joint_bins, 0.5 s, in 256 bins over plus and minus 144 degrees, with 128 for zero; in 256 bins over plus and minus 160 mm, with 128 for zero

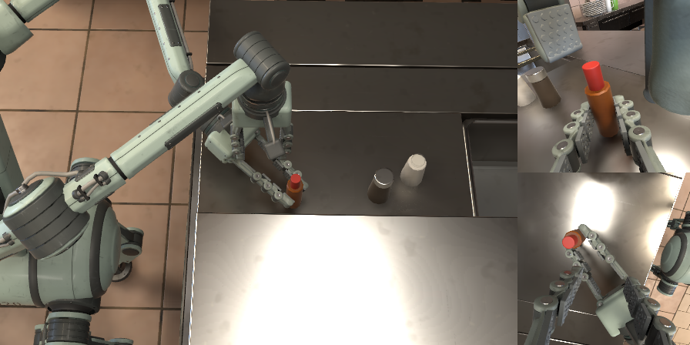R joints 134 1 -124 49 -38 99 127, 608 -12 150, 0 0 -100, -100 -2 0, 54. L joints 105 40 -102 113 -148 33 74, 657 -36 49, 74 -61 -30, -64 -77 0, 26. Torso joints 243. Camera 616 -558 1182, -1 44 -90, 100 2 0

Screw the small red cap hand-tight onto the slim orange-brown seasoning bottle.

126 127 136 128 123 130 92 119 127 126 127 121 129 124 126 114 128
